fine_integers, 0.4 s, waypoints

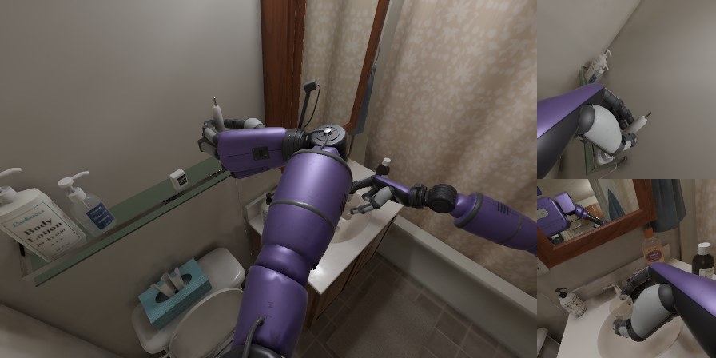R 803 -475 151, 46 68 -58, 81 -59 -5, 56, tips 27 37 218, 42 119 220, 11 120 219, -17 75 98, -39 74 89. L 1075 -35 615, 96 -17 -23, -17 -99 2, 22, tips 26 -56 217, 42 -103 220, 11 -105 219, -17 -76 98, -39 -73 89. Camera 510 261 1003, 55 -46 -70, -66 -75 -2
80303,-47460,15142,-21937,-10838,-11012,5649,2688,3686,21753,4169,11896,21983,1095,12014,21905,-1749,7495,9816,-3859,7375,8920,107453,-3460,61548,23642,-1833,18697,2159,2635,-5624,21720,4155,-10350,21959,1106,-10458,21876,-1742,-7576,9792,-3880,-7331,8871

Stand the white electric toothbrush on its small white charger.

80289,-47463,15176,-21935,-10837,-11014,4183,2788,5286,21453,4045,10876,21767,1066,11316,21703,-1776,7547,9776,-3774,7369,8922,107635,-4059,61410,23638,-1832,18699,671,3024,-8232,20914,3945,-9001,21534,1034,-9306,21390,-1765,-7619,9750,-3775,-7262,8884
